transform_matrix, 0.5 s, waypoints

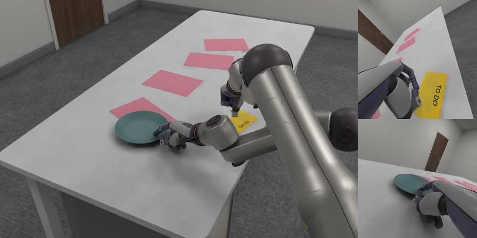R 633 363 -8, 19 38 -91, 96 10 25, 0, tips 36 86 104, 29 124 133, 5 28 84, -11 25 77. L 710 111 31, 0 1 -100, -99 15 1, 0, tips 17 -45 112, 23 -54 113, 5 -32 78, -11 -28 71. Camera -191 550 704, 79 -22 -57, -27 -96 -1
right matrix: -0.187 0.964 0.191 0.633 0.919 0.103 0.379 0.363 0.346 0.247 -0.905 -0.008; gripper: 0.000; thumb: 0.036 0.086 0.104; index: 0.029 0.124 0.133; middle: 0.005 0.028 0.084; ring: -0.011 0.025 0.077
left matrix: -0.153 -0.988 -0.005 0.710 -0.988 0.153 0.007 0.111 -0.006 0.006 -1.000 0.031; gripper: 0.000; thumb: 0.017 -0.045 0.112; index: 0.023 -0.054 0.113; middle: 0.005 -0.032 0.078; ring: -0.011 -0.028 0.071

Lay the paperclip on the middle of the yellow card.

right matrix: -0.189 0.962 0.196 0.633 0.921 0.104 0.376 0.363 0.341 0.251 -0.906 -0.008; thumb: 0.037 0.086 0.104; index: 0.029 0.122 0.134
left matrix: -0.187 -0.982 -0.008 0.703 -0.982 0.187 0.006 0.086 -0.005 0.009 -1.000 0.005; thumb: 0.019 -0.057 0.104; index: 0.023 -0.044 0.104; ring: -0.011 -0.028 0.070
